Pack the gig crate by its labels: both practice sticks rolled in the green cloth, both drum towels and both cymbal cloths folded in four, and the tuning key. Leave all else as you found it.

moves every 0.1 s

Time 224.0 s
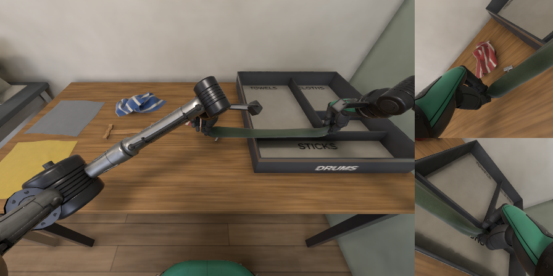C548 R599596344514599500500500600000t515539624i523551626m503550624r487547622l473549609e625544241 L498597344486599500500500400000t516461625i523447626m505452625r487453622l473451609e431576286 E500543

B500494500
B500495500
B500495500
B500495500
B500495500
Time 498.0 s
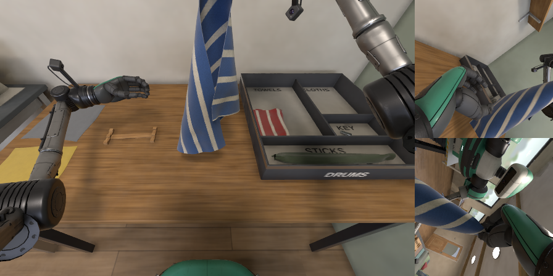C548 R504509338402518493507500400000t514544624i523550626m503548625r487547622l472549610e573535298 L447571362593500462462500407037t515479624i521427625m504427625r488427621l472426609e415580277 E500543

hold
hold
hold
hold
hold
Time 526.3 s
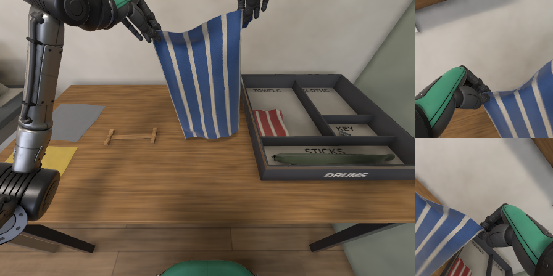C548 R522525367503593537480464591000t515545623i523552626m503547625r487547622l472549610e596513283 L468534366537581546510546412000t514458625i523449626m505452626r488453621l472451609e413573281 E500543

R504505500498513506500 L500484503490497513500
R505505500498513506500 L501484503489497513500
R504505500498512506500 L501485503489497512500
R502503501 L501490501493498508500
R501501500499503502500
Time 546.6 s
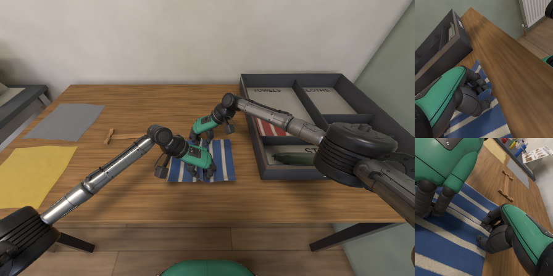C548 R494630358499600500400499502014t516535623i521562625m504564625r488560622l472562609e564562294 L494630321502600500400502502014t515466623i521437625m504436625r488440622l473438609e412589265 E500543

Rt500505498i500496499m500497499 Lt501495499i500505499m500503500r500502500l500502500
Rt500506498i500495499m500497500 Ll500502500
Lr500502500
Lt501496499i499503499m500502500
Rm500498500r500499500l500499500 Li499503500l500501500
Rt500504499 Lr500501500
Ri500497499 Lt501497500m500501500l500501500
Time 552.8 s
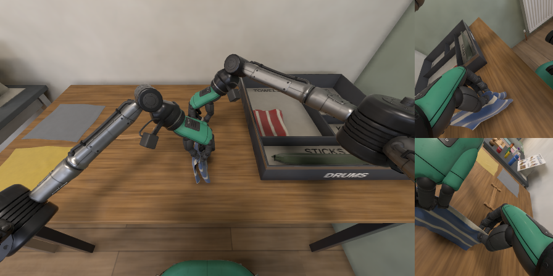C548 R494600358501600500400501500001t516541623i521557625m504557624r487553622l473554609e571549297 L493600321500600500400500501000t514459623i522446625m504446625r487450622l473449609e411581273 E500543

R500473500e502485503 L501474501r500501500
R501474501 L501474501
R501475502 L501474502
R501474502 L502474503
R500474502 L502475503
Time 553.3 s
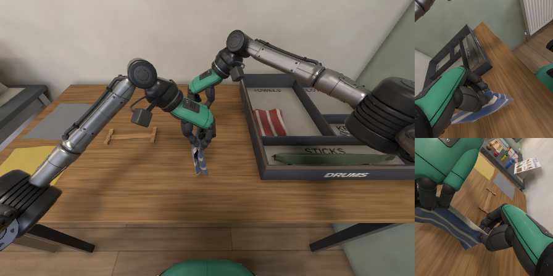C548 R495587358500600500400500500001t516541623i521557625m504557624r487553622l473554609e572542298 L494586322500600500400500500000t514459623i522446625m504447625r487451622l473449609e413577278 E500543

R501475502 L503475502
R502476503 L503475502
R502480503 L503479501
R501488502 L502488500
hold
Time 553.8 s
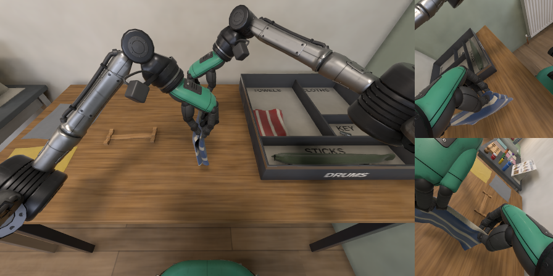C548 R495576360500600500400500500001t516541623i521557625m504557624r487553622l473554609e570538298 L495576322500600500400500500000t514459623i522446625m504447625r487451622l473449609e415572283 E500543

hold
hold
hold
hold
hold
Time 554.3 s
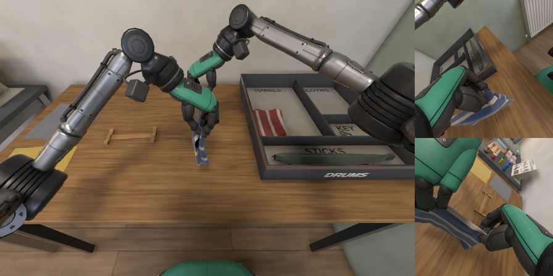C548 R495576360501600500400501500001t516541623i521557625m504557624r487553622l473554609e571538298 L495576322500600500400500501000t514459623i522446625m504447625r487451622l473449609e415572283 E500543

hold
hold
hold
hold
hold
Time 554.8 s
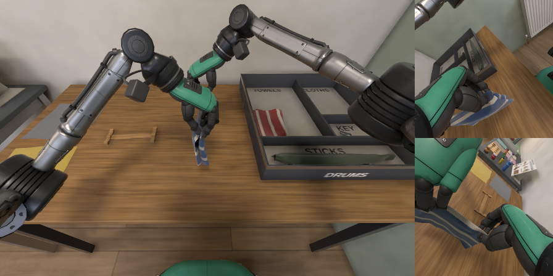C548 R495576360501600500400501500001t516541623i521557625m504557624r487553622l473554609e571538298 L495576322500600500400500501000t514459623i522446625m504447625r487451622l473449609e415572283 E500543

hold
hold
hold
hold
hold
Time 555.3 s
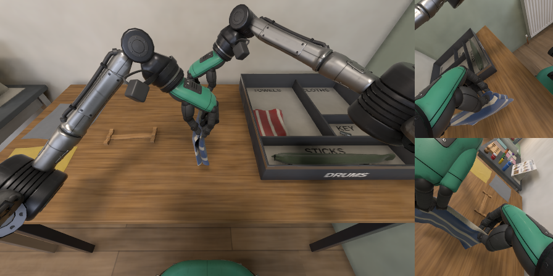C548 R495576360501600500400501500001t516541623i521557625m504557624r487553622l473554609e571538298 L495576322500600500400500501000t514459623i522446625m504447625r487451622l473449609e415572283 E500543

hold
hold
hold
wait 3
R504494507502499500500 L503494507501500500500
R508488514504499500500 L507488515502500500500
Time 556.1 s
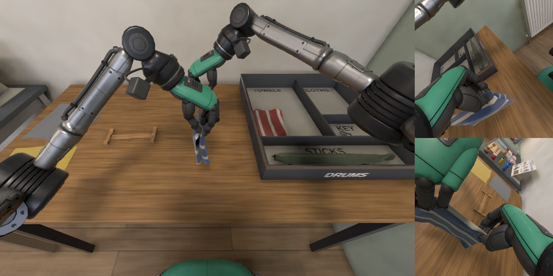C548 R496575362501600501400501499001t516541623i521557625m504557624r487553622l473554609e570538299 L496575324500600501400500501000t514459623i522446625m504447625r487451622l473449609e416572284 E500543

R509484519505498501500 L509485519503500500500
R508485520505498500500 L509486519503500500500
R508486520505498500500 L508486519504500500500
R507486519505499500500 L507487517504500500500
R506490512 L504491511
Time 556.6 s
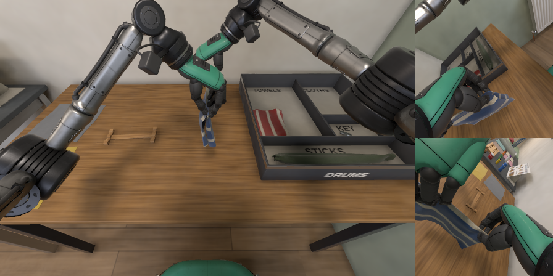C548 R500568371500600509400500497001t516541623i521557625m504557624r487553622l473554609e565533299 L500568334500600506400500501000t514459623i522446625m503447625r487450622l473449609e422566290 E500543

R502495505502500500500 L502496504
hold
R500500500
hold
hold
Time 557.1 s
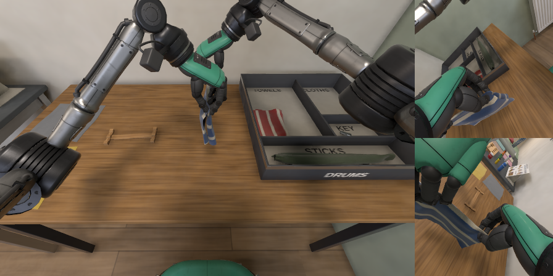C548 R501567372500599510400500497001t516541623i521558625m504557624r487553622l473554609e565533300 L500568334500600507400500501000t514459623i522446625m503447625r487450622l473449609e423565290 E500543

R500499500 L500499499
Re501498501 Le500502502
Re502501502 L500498499e501505505
Re502506503 Le501508507
R500498500e502509504 Le502509508
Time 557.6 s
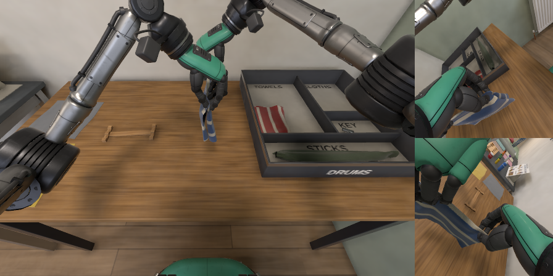C549 R501564371500599510400500497001t516541623i521557625m504557624r487553622l473554609e565530299 L500563333500600507400500501000t514459623i522446625m503447625r487450622l473449609e423563291 E500543

Re502509504 Le503510509
Re503510505 Le503511511
Re503512506 Le504512512
Re502513506 L500498499e504513513
Re502513506 Le505512513
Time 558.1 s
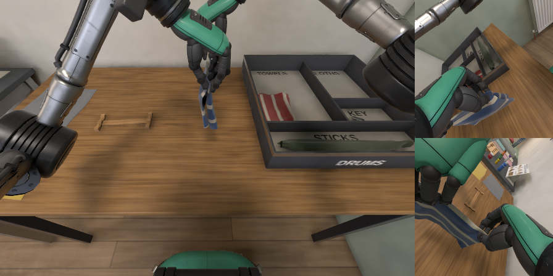C551 R501552366500599510400500497001t516541623i521557625m504557624r487553622l473554609e567524297 L500552328500600507400500501000t514459623i522446625m503447625r487450622l473449609e425557291 E500543

Re502513506 Le504512513
Re501513506 Le505512513
Re501513506 L500499499e505512513
R500498500e500513506 Le505512513
R500499500e500513506 L500500499e505511513
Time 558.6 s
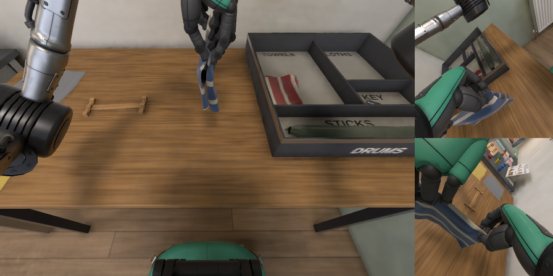C554 R501538360500599510400500497001t516541623i521557625m504557624r487553622l473554609e568517294 L500538323500600507400500501000t514459623i522446625m503447625r487450622l473449609e427549292 E500543

R500500500e500511505 Le505509511
Re500508504 L500500499e504507509
Rt501516494e499506503 L500500499e502505506
R500500499 Le501504504
hold
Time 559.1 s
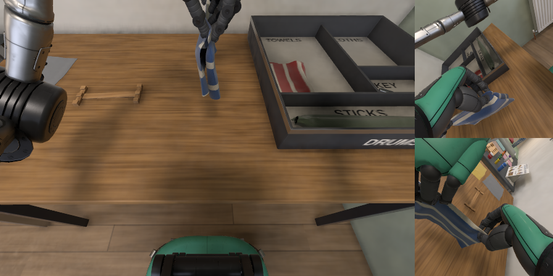C556 R501531357500599510400500497001t516541623i521558625m504557624r487553622l473554609e568514292 L500531319500600507400500501000t514459623i522446625m503447625r487450622l473449609e429545293 E500543

R500500500i499488496m500495498 L500500500
Rt501516493l500499500
Rr500498499
Rt501517493
hold
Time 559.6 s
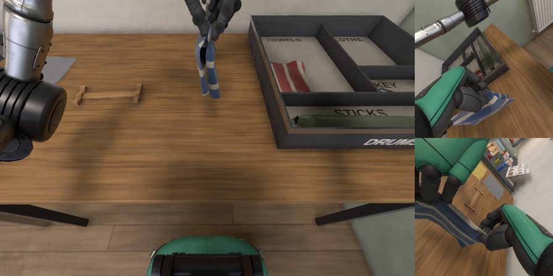C556 R501530357500599510400500497001t516541623i521558625m504557625r487553622l473554609e568514292 L500530319500600507400500501000t514459623i522446625m503447625r487450622l473449609e429545293 E500543

hold
Ri499487495 B500495500
Rm501495498 B500485500
B501471500
B501458500
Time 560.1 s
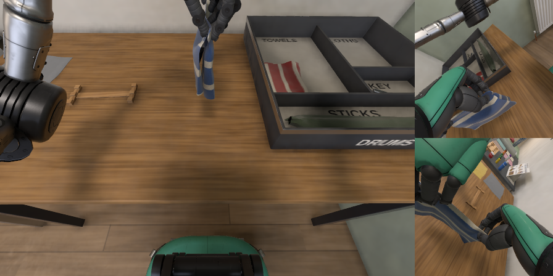C556 R501530357500599511400501497001t516541623i522557625m504557625r487553622l473554609e567514293 L500531319500600507400500501000t514459623i522446625m503447625r487450622l473449609e428545293 E500543

B501448500
B500441500
B501436500
B501434500
B501436500
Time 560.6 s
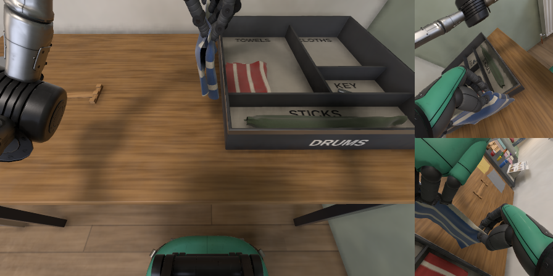C556 R501531357500599510400500497001t516541623i522557625m504557625r487552622l473554609e564514293 L500531319500600507400500501000t514459623i522446625m503447625r487450622l473449609e426545293 E500543

B501442500
B501450500
B501460500
B500472500
B500486500
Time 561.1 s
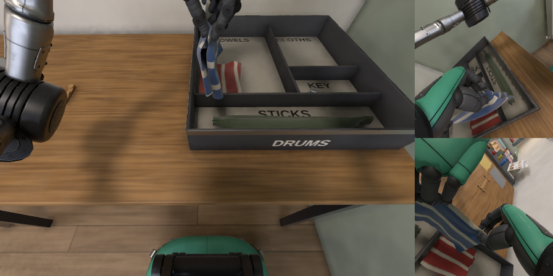C556 R501531357499599510400500497001t516541623i522557625m504557625r487552622l473554609e567514292 L500531319499600507400499501000t514459623i522446625m503447625r487450622l473449609e428545293 E500543

hold
hold
hold
hold
hold
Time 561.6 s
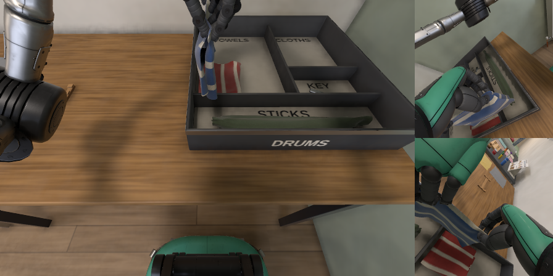C556 R501531357500599510400500497001t516541623i522557625m504557625r487552622l473554609e567514293 L500531319500600507400500501000t514459623i522446625m503447625r487450622l473449609e429545293 E500543

hold
hold
hold
hold
hold
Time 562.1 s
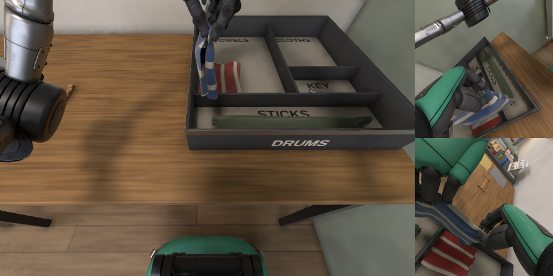C556 R501531357500599510400500497001t516541623i522557625m504557625r487552622l473554609e568514292 L500531319500600507400500501000t514459623i522446625m503447625r487450622l473449609e429545293 E500543

hold
hold
hold
hold
hold
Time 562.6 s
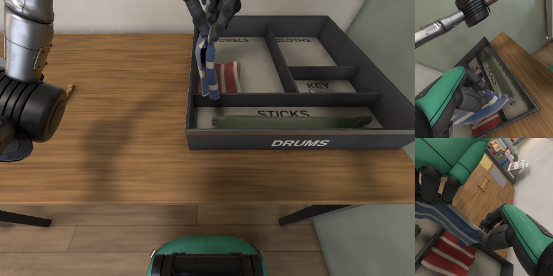C556 R501531357500599510400500497001t516541623i522557625m504557625r487552622l473554609e568514293 L500531319500600507400500501000t514459623i522446625m503447625r487450622l473449609e429545293 E500543

hold
hold
hold
hold
hold
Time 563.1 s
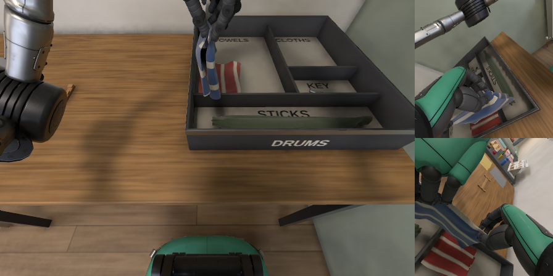C556 R501531357500599510400500497001t516541623i522557625m504557625r487552622l473554609e568514293 L500531319500600507400500501000t514459623i522446625m503447625r487450622l473449609e429545293 E500543

hold
hold
hold
hold
hold
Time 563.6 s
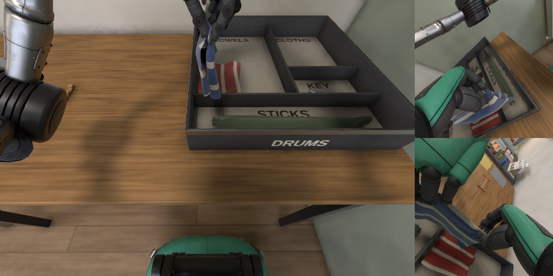C556 R501531357500599510400500497001t516541623i522557625m504557625r487552622l473554609e568514293 L500531319500600507400500501000t514459623i522446625m503447625r487450622l473449609e429545293 E500543

hold
hold
hold
hold
hold
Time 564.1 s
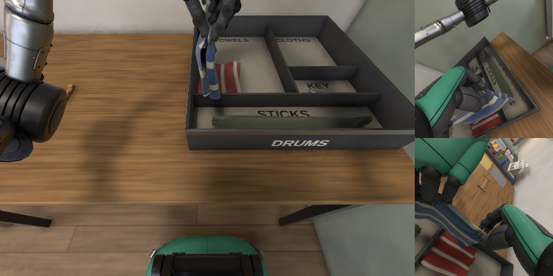C556 R501531357500599510400500497001t516541623i522557625m504557625r487552622l473554609e568514293 L500531319500600507400500501000t514459623i522446625m503447625r487450622l473449609e429545293 E500543

hold
hold
hold
hold
hold
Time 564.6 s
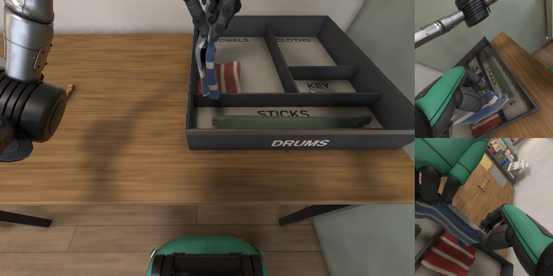C556 R501531357500599510400500497001t516541623i522557625m504557625r487552622l473554609e568514293 L500531319500600507400500501000t514459623i522446625m503447625r487450622l473449609e429545293 E500543

hold
hold
hold
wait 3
R511500509503499499500 L513500510502500499500e500490502
R522500518506498499500 L525501520504500499500e506485504
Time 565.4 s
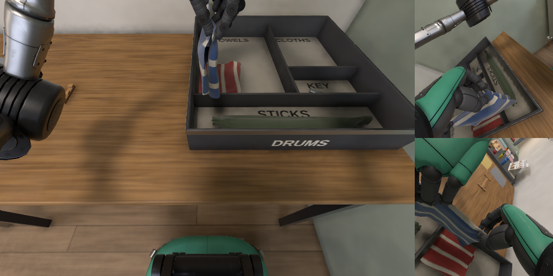C556 R503531359501599513400501496001t516541623i522557625m504557625r487552622l473554609e568514293 L503531322501600508400501501000t514459623i522446625m503447625r487450622l473449609e429544293 E500543

R529502523508498499500 L531502525505500499500e511484505
R529504522508498499500 L531504524505500498500e511485504
R528505521507499499500 L529504523505499498500e509485503
R527505520507499498500 L528505522505499498500e508484503
R527506519507499498500 L529506521505500497500e512489503
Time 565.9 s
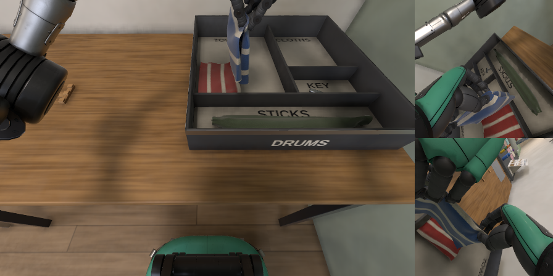C556 R516533369502597524400503494001t516541623i521557625m504557625r487552622l473554609e570515292 L517533332502599515400502500000t514459623i522446625m503447625r487451622l473449609e434535295 E500543

R528506519507499498500 L529506521505500497500
R528508518506499498500 L528507519505500497500
R527511517506499498500 L527510518505500497500
R526515517506499498500 L526514518505501496500
R526517518506500497500 L525517518505501496500
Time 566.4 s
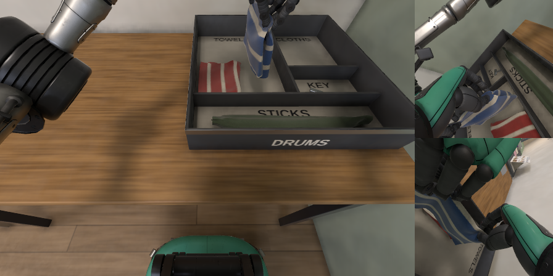C556 R531538380504594535401508492001t516541623i521557625m504557625r487552622l473554609e572516292 L532538343508597522400508502000t514459623i522446625m503447625r487451622l473449609e444534296 E500543

R525519517505500497500 L524520517504501496500
R523519515505500497500 L523521514504501497500
R522519512504500497500 L522520512503501497500
R521518510504501497500 L521518509503500497500e510502498
R520516507 L520517506502500497500e507498499
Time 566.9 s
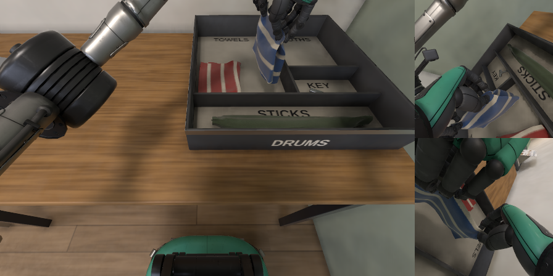C556 R543548386509591541401513494001t516541623i521557625m504557625r487552621l473554609e573520292 L543548350513595527401513504000t514459623i522446625m503447625r487451622l473449609e451537295 E500543

R519515505502501498500 L519516504502501497500e505496499
R518514505502501498500 L518515504e507497500
R517513505 L518513505502501498500e508495500
R516514504501501498500 L516514505501500498500e507496499
R515512503 L515512503501500497500e507495499
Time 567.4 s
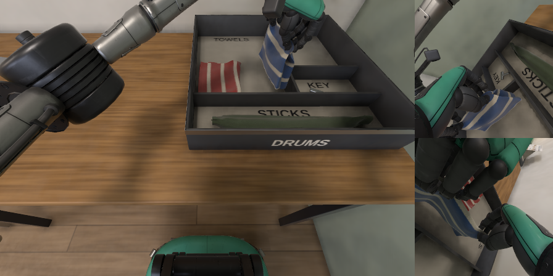C556 R552555389513589543401516496001t516541623i521557625m504557625r487551621l473554609e576523292 L552555352517594528401516505000t514459623i522446625m503447625r487451622l473449609e455535295 E500543

R513512501501500498500 L514512501e506496499
R511511500 L512510500501501498500e505496499
R506508500500500499500 L507507500
hold
hold
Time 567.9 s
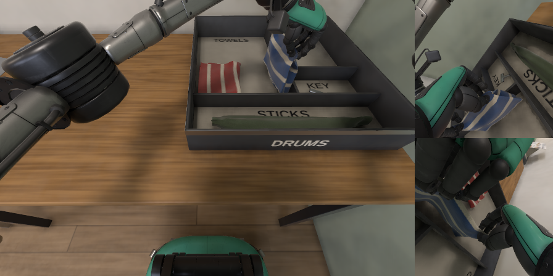C556 R556559389514589543402517496001t516541623i521557625m504557625r487551621l473554609e577525291 L556559353519594529402518506000t514459623i522446625m503447625r487451622l473449609e457534295 E500543

hold
R500499500
hold
hold
hold
